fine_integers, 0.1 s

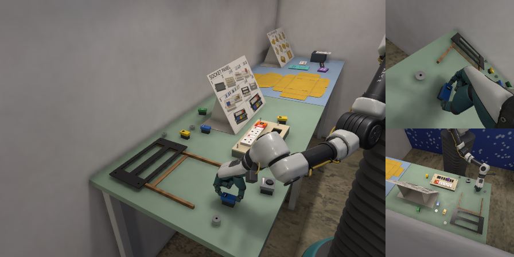R 587 -236 37, 0 0 -100, 60 -80 0, 28, tips 15 17 124, 15 75 125, 6 43 74, -10 40 66, -21 39 60. Base. Camera 912 252 599, -35 -80 -48, -91 42 -4
58673,-23612,3669,29804,9853,-42,2754,1494,1661,12412,1548,7505,12520,574,4325,7416,-1030,4004,6573,-2112,3896,5953,0,0,0

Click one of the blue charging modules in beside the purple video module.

58676,-23618,3670,29803,9852,-41,1158,1494,2110,12363,1498,7060,12471,572,4326,7427,-1037,4033,6527,-2088,3890,5958,-2,-12,-3
